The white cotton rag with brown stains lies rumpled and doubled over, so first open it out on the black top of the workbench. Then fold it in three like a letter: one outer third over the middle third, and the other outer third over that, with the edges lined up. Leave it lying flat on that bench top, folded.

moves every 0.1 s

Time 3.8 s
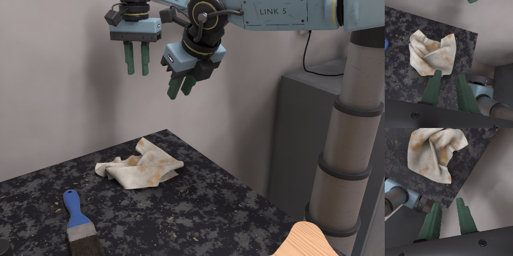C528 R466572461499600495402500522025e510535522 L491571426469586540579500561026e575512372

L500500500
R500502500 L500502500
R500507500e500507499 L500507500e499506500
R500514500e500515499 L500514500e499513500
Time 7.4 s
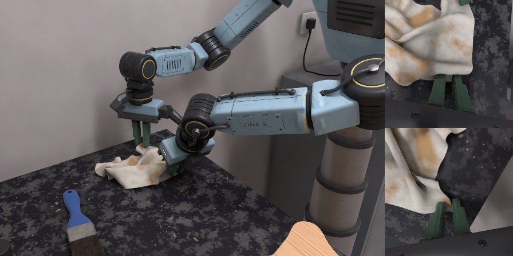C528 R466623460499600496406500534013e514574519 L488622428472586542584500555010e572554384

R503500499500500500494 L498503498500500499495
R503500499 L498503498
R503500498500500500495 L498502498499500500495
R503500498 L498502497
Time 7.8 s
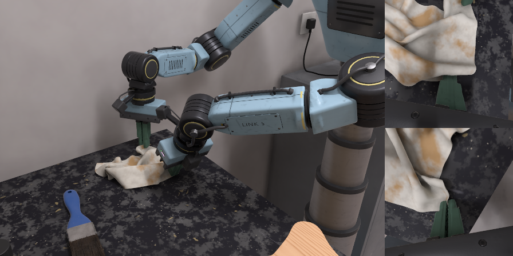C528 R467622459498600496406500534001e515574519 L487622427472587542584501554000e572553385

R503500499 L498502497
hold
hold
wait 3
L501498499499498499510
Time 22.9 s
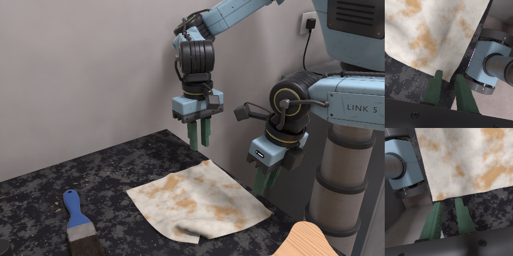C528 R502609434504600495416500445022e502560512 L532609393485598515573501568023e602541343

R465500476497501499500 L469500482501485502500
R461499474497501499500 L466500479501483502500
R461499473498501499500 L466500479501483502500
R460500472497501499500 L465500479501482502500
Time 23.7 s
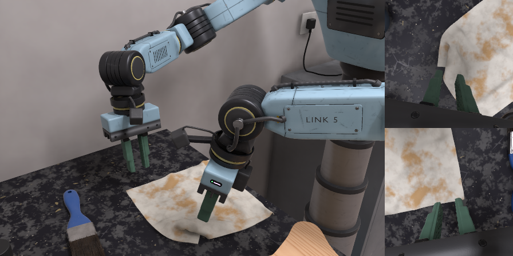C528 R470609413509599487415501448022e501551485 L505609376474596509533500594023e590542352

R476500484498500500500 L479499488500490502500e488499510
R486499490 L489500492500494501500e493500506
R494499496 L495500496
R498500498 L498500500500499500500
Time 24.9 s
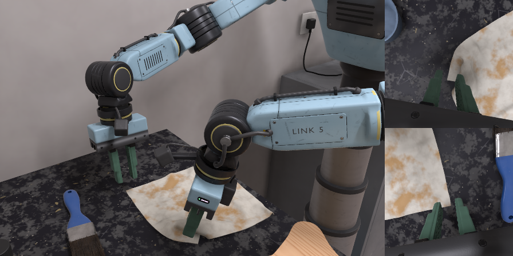C528 R464614408509599485414500449022e503548475 L497615371472596506522500598023e585544357

R503522501 L498523498
R501518500 L500519501
R501513500 L501512504
R501509500 L501507506
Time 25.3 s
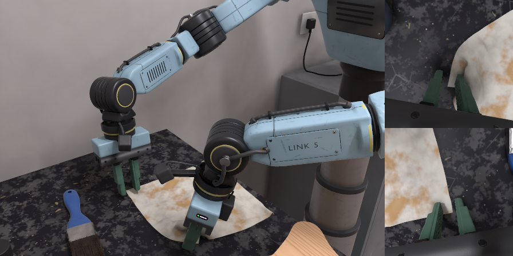C528 R464622408509599485414500449022e506551473 L497622372472596506522500598023e584548361

R500507500 L501505505
R500507500500501500494 L501505502500500500493
R501504500 L501505501
R502504501500500500494 L501504502500500500488
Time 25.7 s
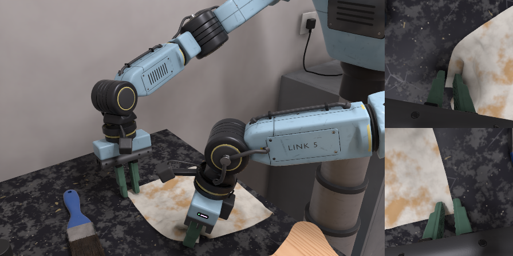C528 R465623408509599485414500450011e507551471 L497622374471596507522500597011e584549361

R502504502 L501504502
R503504502500500500496 L501504502500500499497
R503504502 L502504503
R502504503500500500495 L501504503
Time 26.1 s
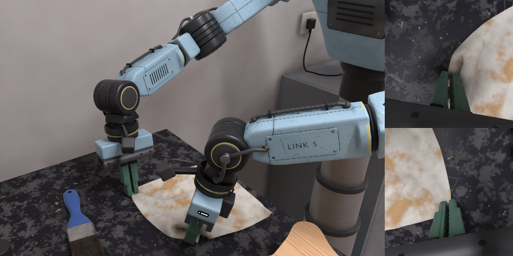C528 R466623409508598485414499450001e506552474 L497622374471596506522500597006e584549361

R503504503 L502504503500500500495
R504504503 L502504504
R502504503501500499500 L501504502
R501504502
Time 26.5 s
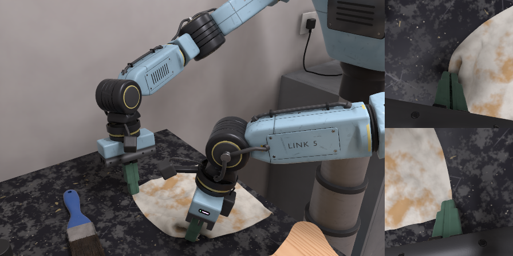C528 R466623409508598485414500450000e505553476 L498622375471595506522500598001e584549361

hold
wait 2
R500500501501500500510 L500499500500501499500
R500495501501500500513 L498493498500503499500
R499490500 L496487496500505500500
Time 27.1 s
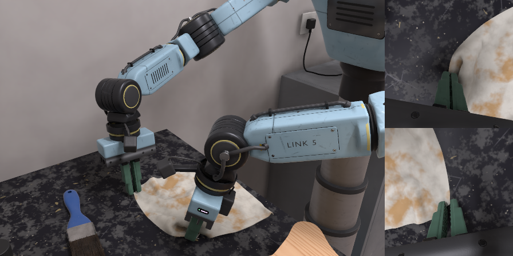C528 R466622409508599486414500449013e505553476 L497621375472596507524500597001e584548361

R498486500 L496484495500507500500
R499488499 L495486494500508500500
R498493499500500500508 L495491494500508500500
R498495498 L495494494500508500500
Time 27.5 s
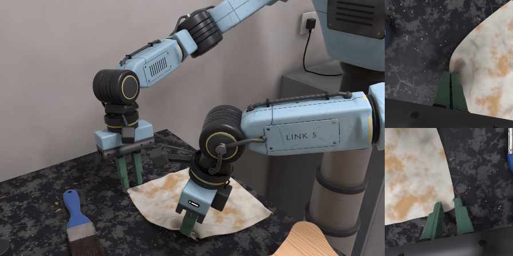C528 R466617409508599486414500450019e504552477 L496616373473596509534500594001e583545361

R499495499 L495495494500509500500
R499496499 L495497494500509500500
R499497500 L495500494500508500500
R500498499 L495504494500507500500
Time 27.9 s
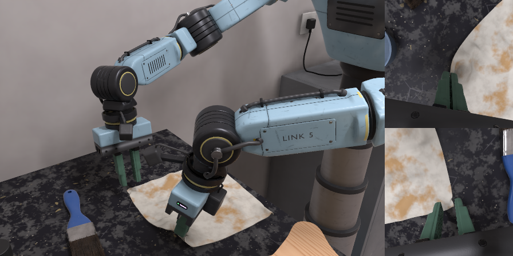C528 R465615409508599486414500450021e504551477 L493614370474596513547500588001e580544363

R500499500 L495507494500507500500
R500499500 L495509494500507500500
L495509495500507500500
R500499500 L496508496500506500500
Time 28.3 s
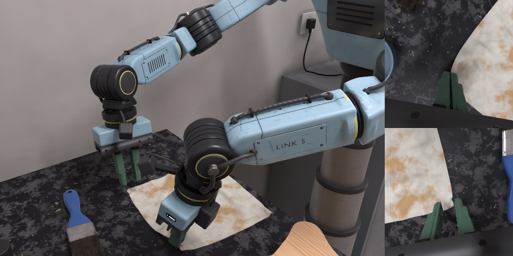C528 R465615409508599486414500450021e504550477 L491617367476596516555500583001e575545370

L497506497500505500500
L499503498
hold
L500500499
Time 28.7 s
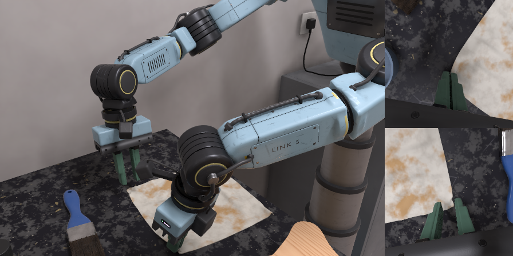C528 R465615409508599486414500450021e504550477 L490619366477596517560500580001e572545375

hold
hold
R498505499500500500503
R497510499
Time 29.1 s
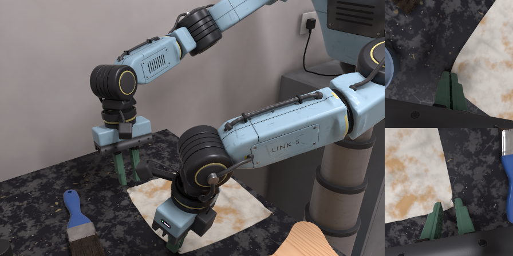C528 R465615409508599486414500450024e504550476 L490619366477596517560500580001e572545375

R498516498
R497520498
R498517499
R499511500500500500493
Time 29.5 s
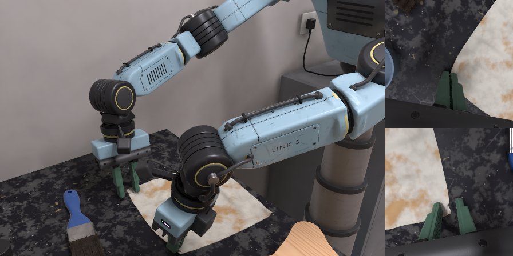C528 R464623408509599486414500449024e507550470 L490619366477596517560500580001e572545375

R501506501
R502506502500500500493
R503506503
R503506503500500500495
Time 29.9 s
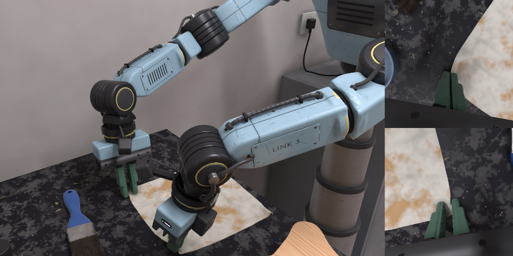C528 R464623408509599485414500449011e507551471 L490619366477596517560500580001e572545375

R504506504
R504506503
R504506504
R504506504
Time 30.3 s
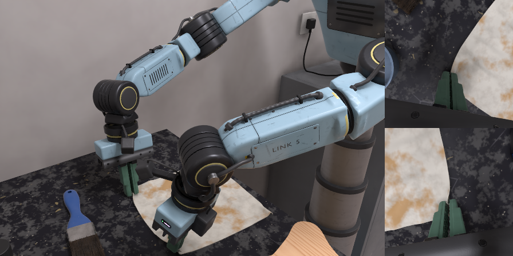C528 R465623409508599485414499449005e506552474 L490619366477596517560500580001e572545375

hold
R503505503
hold
hold
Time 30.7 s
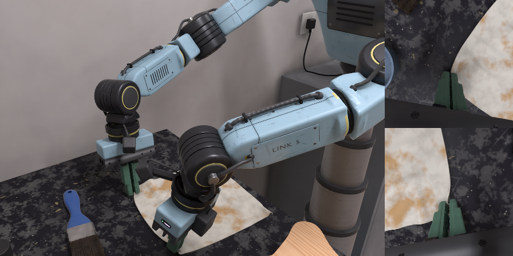C528 R466623409508599485414499449005e506553475 L490619366477596517560500580001e572545375

hold
R500502501502502500500 L499502499500500501500
R499497501503503501500 L498502499501500501500
R496488498502502501495 L495495497501501501500
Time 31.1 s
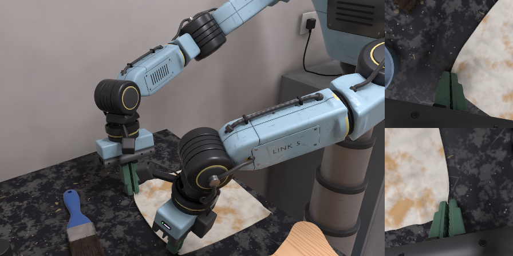C528 R466623409508599486413500451004e506553475 L490620366476596517560500580001e572545376

R494481497501502501500 L493486497500502501500
R499483500501501500500e493492504 L499486500500503500500
R506489503 L507490503500503500500
R509491505 L510492504500503500500e520501468
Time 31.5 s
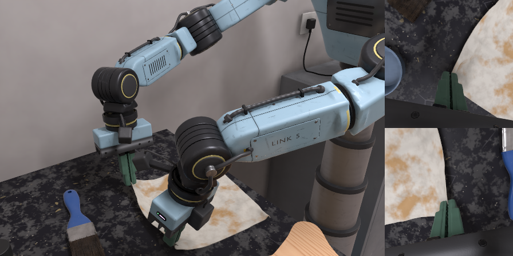C528 R465616409506599488412500453001e503550477 L490614366476595519563500578001e573543372

R510491506 L511492506500504500500e515497476
R514491510 L515490511500507500500
R521492514 L522491514501509500500
R526495515 L527495515501511500500
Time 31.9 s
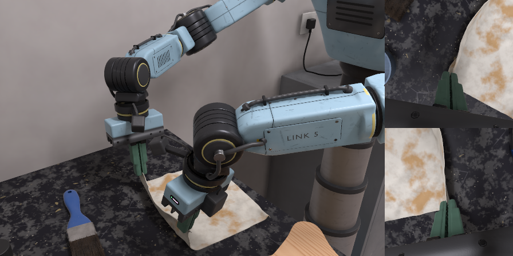C528 R470612412506599488412500453001e501553487 L495611369477595520569501573001e582542360

R526500515 L528500516501512500500
R524506515 L526506516500511499500
R523510514500499499500 L524511515500510499500
R518514511 L518514512501508500500
